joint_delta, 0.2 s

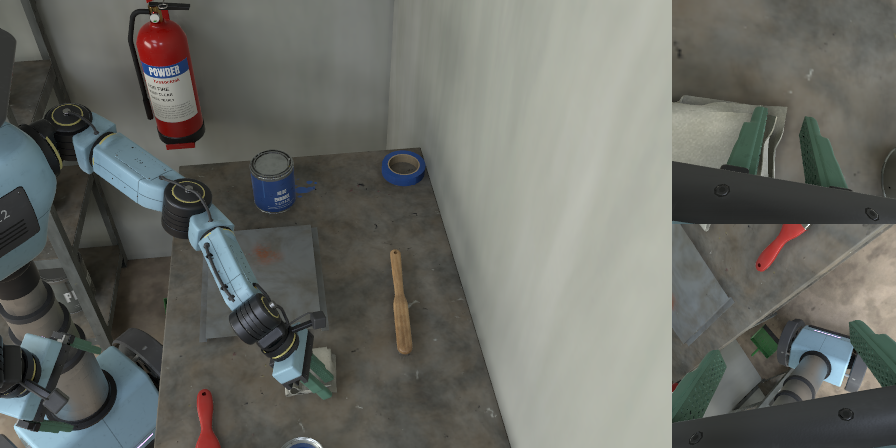R joints 94 32 -68 76 -73 94 -151, 521 -120 245, 0 46 -89, 34 -84 -43, 110. L joints 79 10 -78 36 46 -64 71, 733 217 32, 55 24 -80, 57 -81 15, 30. Torso joints 280. Camera 1180 -278 1158, -45 53 -72, 78 63 -1

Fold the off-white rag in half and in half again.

L492500500499496507503489
